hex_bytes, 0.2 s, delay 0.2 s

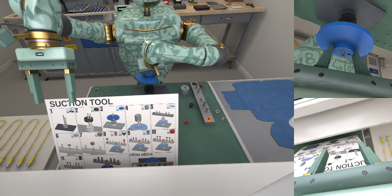R -245 242 260, -1 87 -50, -100 -2 -1, 75. L -10 415 611, -12 83 54, -98 0 -20, 47. Base. Camera 577, -3 70 72, 100 5 0

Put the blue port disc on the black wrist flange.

8008008008008008005178B9805915800800800A94800800800
